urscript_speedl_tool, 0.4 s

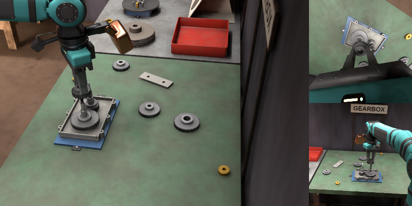R -200 579 812, 0 100 0, -45 0 89, 32. Camera 1563, -1 62 79, 100 1 0

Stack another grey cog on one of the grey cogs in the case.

speedl(in_tool([0.000, -0.001, 0.017, 0.00, 0.00, 0.00]), a=5)
rq_move(254)
